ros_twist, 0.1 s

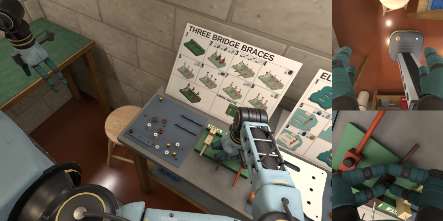R 463 -387 889, 0 0 -100, -59 81 0, 0, tips 19 -7 108, 19 6 109, -19 10 109, -19 -10 109. L 318 250 1047, 0 0 -100, 0 -100 0, 112, tips 19 66 131, 19 -66 131, -19 -66 131, -19 66 131. Base. Camera 93 -344 1553, 51 29 -81, 52 -86 2

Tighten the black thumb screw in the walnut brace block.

right_twist: {linear: {x: -0.010, y: 0.047, z: 0.000}, angular: {x: -0.03, y: 0.02, z: -2.17}}
right_gripper: {position: 0.000}
right_thumb: {thumb_x: 0.000, thumb_y: 0.000, thumb_z: 0.000}
right_index: {index_x: 0.000, index_y: 0.000, index_z: 0.000}
right_middle: {middle_x: 0.000, middle_y: 0.000, middle_z: 0.000}
right_ring: {ring_x: 0.000, ring_y: 0.000, ring_z: 0.000}
left_twist: {linear: {x: 0.000, y: 0.000, z: 0.000}, angular: {x: 0.00, y: 0.00, z: 0.00}}
left_gripper: {position: 0.112}
left_thumb: {thumb_x: 0.000, thumb_y: 0.000, thumb_z: 0.000}
left_index: {index_x: 0.000, index_y: 0.000, index_z: 0.000}
left_middle: {middle_x: 0.000, middle_y: 0.000, middle_z: 0.000}
left_ring: {ring_x: 0.000, ring_y: 0.000, ring_z: 0.000}
cmd_vel: {linear: {x: 0.000, y: 0.000}, angular: {z: 0.00}}
